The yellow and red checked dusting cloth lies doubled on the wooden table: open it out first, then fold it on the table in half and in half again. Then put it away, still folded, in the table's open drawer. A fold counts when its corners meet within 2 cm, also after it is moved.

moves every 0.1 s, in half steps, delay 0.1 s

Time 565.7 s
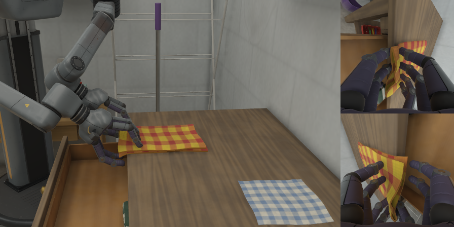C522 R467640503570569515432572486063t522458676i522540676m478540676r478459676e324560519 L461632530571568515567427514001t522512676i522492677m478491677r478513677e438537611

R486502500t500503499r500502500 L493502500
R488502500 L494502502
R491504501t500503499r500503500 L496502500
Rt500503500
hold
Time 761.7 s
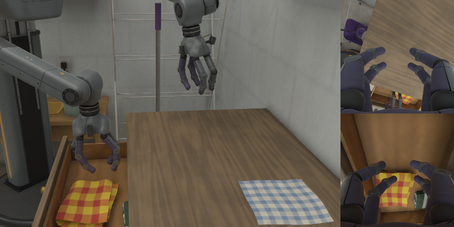C522 R442651498504600500599496511059t522463676i522541676m478556676r478490676e344540510 L526600547518598502552493415059t522539676i522461676m478461676r478539676e472518642

Rt500512500m500498500
Rt500518501
Rt500518501
Rt500514500
hold
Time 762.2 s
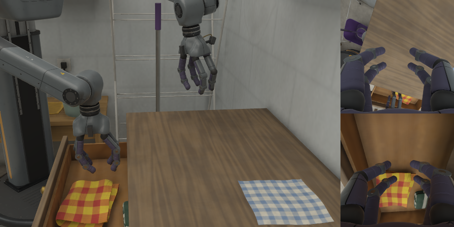C522 R442651498504600500599496511043t522479677i522541676m478555676r478490676e344540510 L526599547518598502552493415059t522539676i522461676m478461676r478539676e472518642

hold
hold
hold
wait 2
R504500488503500498500
R509502473508500495500
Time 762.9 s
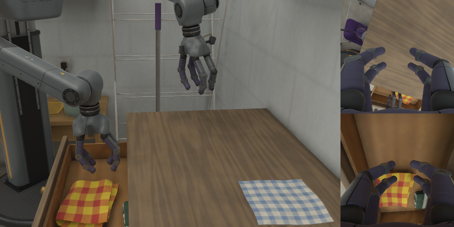C522 R442651498504600501599496511035t522487676i522541676m478554676r478490676e344540510 L526599547518598502552493415059t522539676i522461676m478461676r478539676e472518642

R512508464511500491500
R514514462512500490500
R512524471511500491500
R508534483506500494500
R505534490502500496500
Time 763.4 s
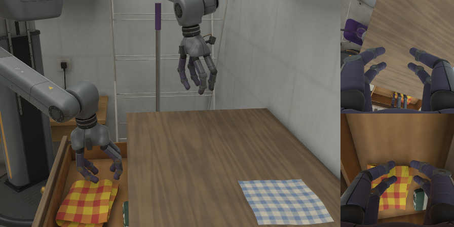C522 R445655490511599511599488510035t522487676i522541676m478554676r478490676e347544513 L526599547518598502552493415059t522539676i522461676m478461676r478539676e472518642

R502526496
R500514500500500500500
hold
hold
hold
Rm500488500
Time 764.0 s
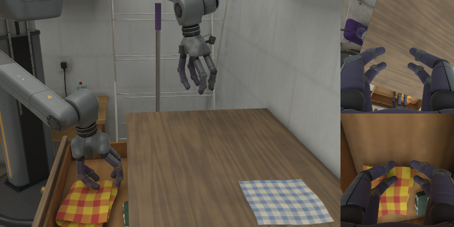C522 R446660489512599512599487511035t522487676i522541676m478554676r478491676e350547516 L526599547518598502552493415059t522539676i522461676m478461676r478539676e472518642

Rm500484500
Rm500485500
Rm500486500
Rm500487500
Rm500489500
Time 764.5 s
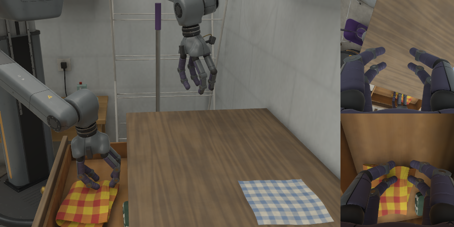C522 R446660489512599512599487511035t522487676i522541676m478536676r478491676e350547516 L526599548518598502552493415059t522539676i522461676m478461676r478539676e472518642

hold
hold
hold
Rm500490501
Rm500487499
Rm500486498
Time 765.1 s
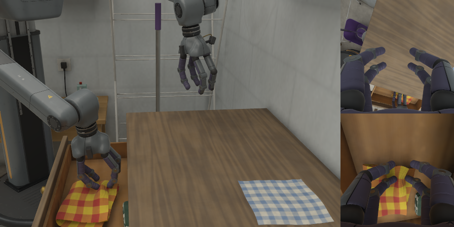C522 R446660489512599512599487510035t522487676i522541676m478528678r478491676e350547516 L526599548518598502552493415059t522539676i522461676m478461676r478539676e472518642

Rm500485497
Rm500486497
Rm500486497
hold
hold
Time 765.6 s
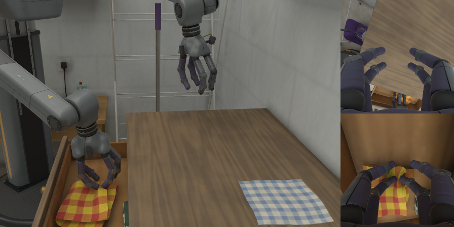C522 R446660489512599512599487511035t522487676i522541676m478513676r478490676e350547516 L526599548518598502552493415059t522539676i522461676m478461676r478539676e472518642

hold
R497494499
R497486499502500499500
R497482499501500497500m500493497
R497480499501500497500
R499478498501500494500
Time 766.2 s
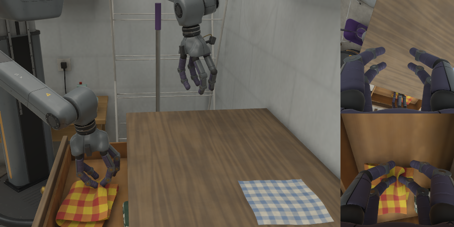C522 R446657489513598512598486510035t522487676i522541676m478511676r478488677e348546514 L526600547518598502552493415059t522539676i522461676m478461676r478539676e472518642

R500478500502500492500
R500482500503500486500
R503484498503502479500
R506494498504502473500
R509502499504500473500
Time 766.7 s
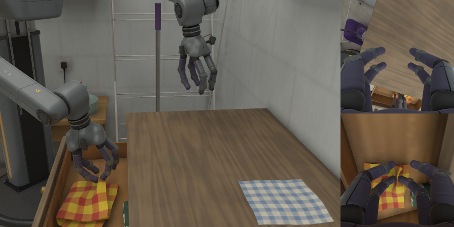C522 R446652489524596513596475509035t522487676i522541676m478510675r478488677e339545511 L526600547518598502552493415059t522539676i522461676m478461676r478539676e472518642

R506504498501500483500
hold
hold
hold
hold
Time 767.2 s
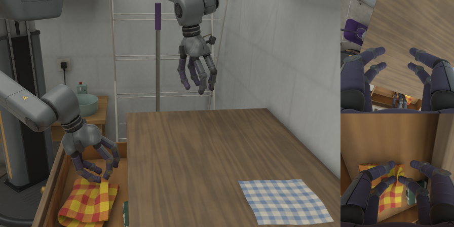C522 R448652488536592514592463509035t522487676i522541676m478510675r478488677e334547511 L526599547518598502552493415059t522539676i522461676m478461676r478539676e472518642

hold
R500506500501500497500
R500514500501500494500
R501516502501502494500
R501516502
R500514500501500497500
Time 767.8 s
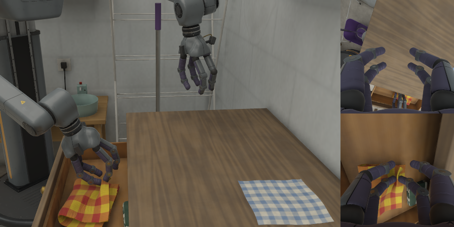C522 R448654488538591515591460508035t522487676i522541676m478510675r478488677e333549512 L526599547518598502552493415059t522539676i522461676m478461676r478539676e472518642

R500514500
R500516500
R498514501
R498508501
hold
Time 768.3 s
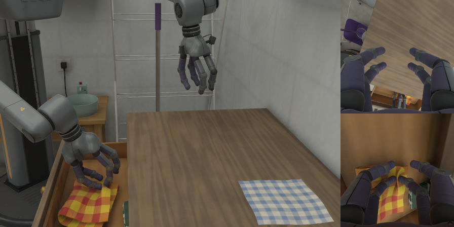C522 R448658488539591515591459508035t522487676i522541676m478510675r478488677e334551514 L526599547518598502552493415059t522539676i522461676m478461676r478539676e472518642

R500502500
hold
Rm500511501
Rm500510500
Rm500511501
Rm500512501
Rm500513501
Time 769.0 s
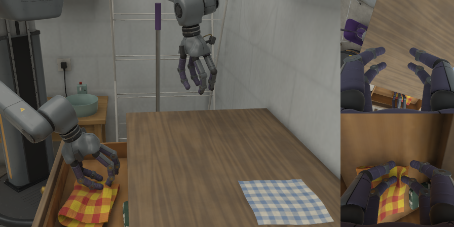C522 R448659488539591515591459508035t522487676i522541676m478519676r478490676e334551514 L526599547518598502552493415059t522539676i522461676m478461676r478539676e472518642

Rm500513500
Rm500513500
Rm500513500
Rm500510500
hold
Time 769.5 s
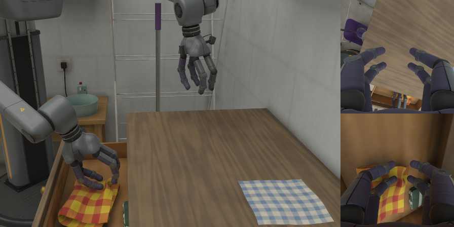C522 R448659488539591515591459508035t522487676i522541676m478538676r478491676e334551514 L526599547518598502552493415059t522539676i522461676m478461676r478539676e472518642

hold
hold
R500492500499500503500
R498482501
R496478500499500506500
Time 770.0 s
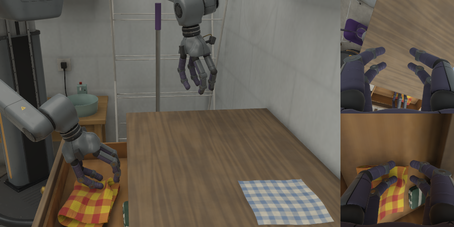C522 R448657488538591515591460508035t522487676i522541676m478544676r478491676e334551514 L526599547518598502552493415059t522539676i522461676m478461676r478539676e472518642

R488480500499498510500
R486484500499498513500
R483494499499500513500
R490496499
R496498500
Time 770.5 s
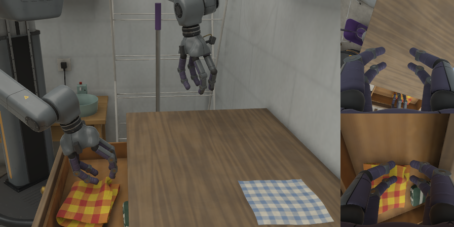C522 R445654488530594514594469509035t522487676i522541676m478544676r478491676e334547511 L526599547518598502552493415059t522539676i522461676m478461676r478539676e472518642

hold
hold
Rm500512500
Rm500520500
Rm500520499
Rm500516499
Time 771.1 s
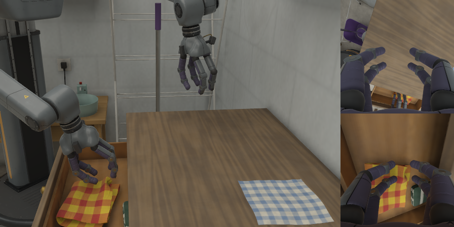C522 R444654488530594514595469509035t522487676i522541676m478554677r478491676e334546511 L526599547518598502552493415059t522539676i522461676m478461676r478539676e472518642

Rm500511500
Rm500507500
hold
hold
hold
R494502502500500504500
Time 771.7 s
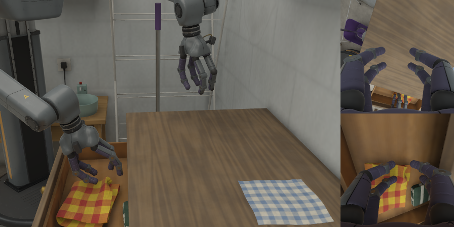C522 R444654488530594514595469509035t522487676i522541676m478571676r478491676e334546511 L526599547518598502552493415059t522539676i522461676m478461676r478539676e472518642

R487504501498500508500
R485506503498500508500
R488510503498498508500
R489514502500498507500
R495518503500500504500
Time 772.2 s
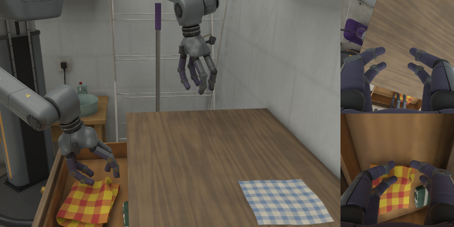C522 R442655489525596513596474509035t522487676i522541676m478572676r478491676e335546511 L526599547518598502552493415059t522539676i522461676m478461676r478539676e472518642

R499518503
R500514500
R500508500
hold
hold
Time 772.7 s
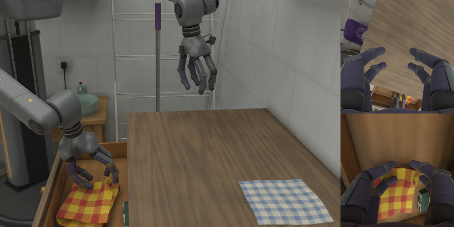C522 R441659489522597513597477510035t522487676i522541676m478572676r478491676e337547512 L526599548518598502552493415059t522539676i522461676m478461676r478539676e472518642

Rm500490500
Rm500480502
Rm500480502
Rm500481500
Rm500487499
